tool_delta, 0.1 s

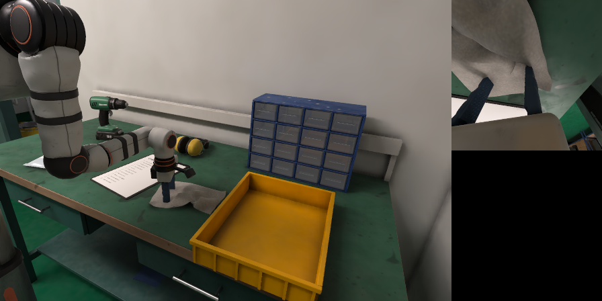R -178 493 736, 0 100 0, -2 0 -100, 73. Camera 1329, 1 39 92, 100 -4 0

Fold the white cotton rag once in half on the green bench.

R500500498501500491500
